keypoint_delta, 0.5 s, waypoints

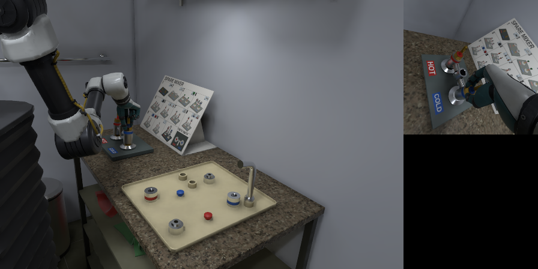R -290 396 1094, 0 100 0, 16 0 99, 16, tips 13 32 124, 23 59 124, 7 69 125, -10 43 56, -22 42 51. Base. Camera 512, 2 36 93, 100 -5 0

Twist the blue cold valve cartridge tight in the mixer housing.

R501500500502500516496500484t505516495i499495498m498480491r500500500l501499500 B500500500
